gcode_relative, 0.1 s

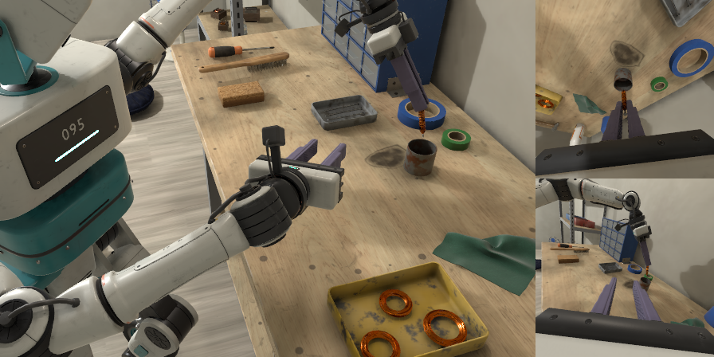R 527 183 181, -6 97 -25, 99 8 10, 38. L 617 444 158, 55 -1 -84, -8 99 -7, 11. Camera 768 -458 678, -37 68 -63, 88 47 -1

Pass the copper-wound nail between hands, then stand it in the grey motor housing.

T2 G91 G1 X0.3 Y0.2 Z-11.2 A0.0 B0.0 C0.0 S0.3
